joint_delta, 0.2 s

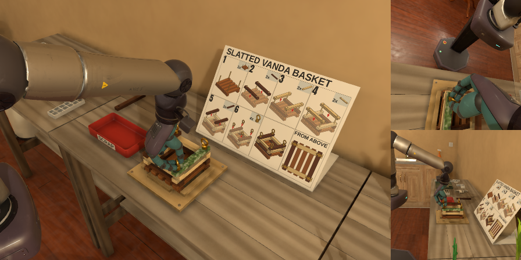R joints 56 38 59 96 -27 74 -156, 487 -106 116, 45 -6 -89, -86 25 -45, 6, tips 15 36 124, 24 57 125, 5 56 126, -11 43 56, -22 42 51. Torso joints 580. Base. Camera 189 -617 672, 46 65 -61, 81 -58 -1

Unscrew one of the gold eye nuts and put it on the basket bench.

R489485476500533474610512t500492500i500509500m500510500r500500501l501500500 B500500500
